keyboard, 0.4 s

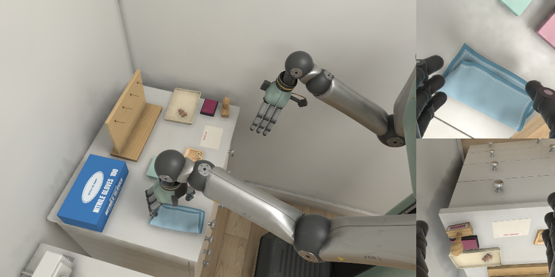R 218 788 683, -24 97 7, -26 0 -97, 126, tips 0 -75 145, 23 74 147, 0 74 147, -23 74 147. L -81 858 383, -6 100 5, 95 5 30, 90, tips 0 55 146, 23 -53 147, 0 -53 147, -23 -52 147. Camera 1714, 3 81 59, 100 -4 0

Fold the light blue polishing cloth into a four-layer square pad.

L> a8 r5 w2 k4 q15 j1 x19 thumb 0 -7 -1 index 0 8 0 middle 0 6 0 ring 0 6 0
